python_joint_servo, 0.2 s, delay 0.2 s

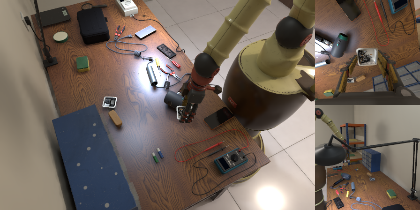R joints -4 -2 43 106 -9 25 39, 503 17 202, 14 -6 -99, 45 89 1, 66. Torso joints 256. Camera 847 437 1020, -26 -50 -82, -90 44 1
arm.servo_j([-0.075, -0.029, 0.746, 1.848, -0.164, 0.443, 0.683])
arm.gripper.move(0.066)
torso.move(0.256)

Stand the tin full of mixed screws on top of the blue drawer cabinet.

arm.servo_j([-0.046, 0.014, 0.602, 1.712, -0.078, 0.670, 0.427])
arm.gripper.move(0.057)
